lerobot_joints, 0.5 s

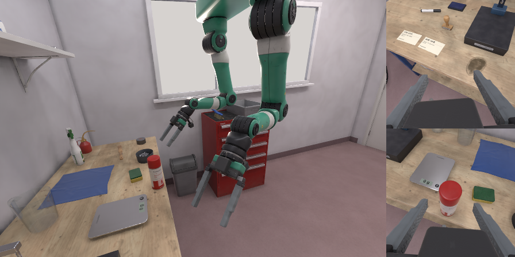R joints -10 -23 121 5 -53 -7, 316 -124 184, 69 20 -70, 28 -96 0, 80. L joints 30 -25 122 0 -52 0, 270 356 180, 61 35 -71, 50 -87 0, 80. Torso joints 608. Base. Camera 379 649 511, -25 -91 -33, -96 29 -6
{"right_j1.pos": -10.4, "right_j2.pos": -22.8, "right_j3.pos": 121.3, "right_j4.pos": 5.1, "right_j5.pos": -52.9, "right_j6.pos": -7.1, "right_grip.pos": 100, "left_j1.pos": 30.0, "left_j2.pos": -25.0, "left_j3.pos": 122.2, "left_j4.pos": 0.1, "left_j5.pos": -52.1, "left_j6.pos": -0.1, "left_grip.pos": 100, "t1.pos": 607.6, "forward.pos": 0.0, "left.pos": 0.0, "turn_left.pos": 0.0}

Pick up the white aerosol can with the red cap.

{"right_j1.pos": -10.4, "right_j2.pos": -22.7, "right_j3.pos": 119.3, "right_j4.pos": 5.2, "right_j5.pos": -51.0, "right_j6.pos": -7.3, "right_grip.pos": 100, "left_j1.pos": 30.0, "left_j2.pos": -24.9, "left_j3.pos": 120.2, "left_j4.pos": 0.1, "left_j5.pos": -50.1, "left_j6.pos": -0.1, "left_grip.pos": 100, "t1.pos": 557.6, "forward.pos": 0.0, "left.pos": 0.0, "turn_left.pos": 0.0}
